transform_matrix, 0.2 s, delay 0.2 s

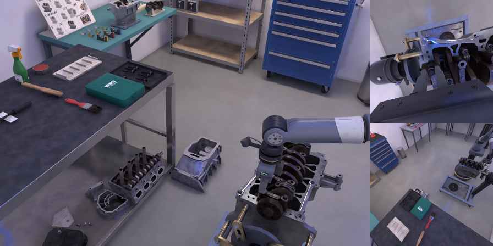R 632 189 1019, 0 0 -100, 10 -100 0, 22. Base. Camera 480 1025 1864, 37 -71 -60, -88 -48 2
matrix: 0.995 0.097 0.001 0.632 0.097 -0.995 0.004 0.189 0.002 -0.003 -1.000 1.019; gripper: 0.022
base: 0.000 0.000 0.000

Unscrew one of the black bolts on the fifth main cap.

matrix: 0.980 -0.197 -0.001 0.632 -0.197 -0.980 -0.002 0.189 -0.001 0.003 -1.000 1.019
